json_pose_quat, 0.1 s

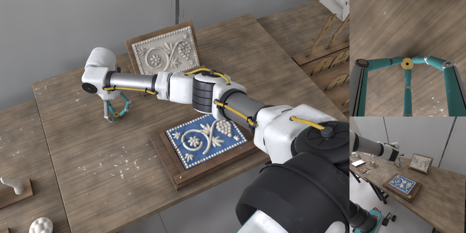R 678 -176 20, 0 0 -100, -100 -1 0, 21, tips 0 -18 199, 14 8 199, -14 8 199. Base. Camera 51 97 997, 40 -37 -84, -68 -73 0
{"arm": {"position": [0.678, -0.176, 0.020], "rotation": [0.001, 0.710, -0.705, 0.002], "gripper": 0.021, "thumb": [0.000, -0.018, 0.199], "index": [0.014, 0.008, 0.199], "middle": [-0.014, 0.008, 0.199]}, "base": [0.000, 0.000, 0.000]}

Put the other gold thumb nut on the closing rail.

{"arm": {"position": [0.676, -0.176, 0.041], "gripper": 0.006, "thumb": [0.000, -0.006, 0.195], "index": [-0.003, -0.002, 0.193], "middle": [0.003, -0.001, 0.192]}}
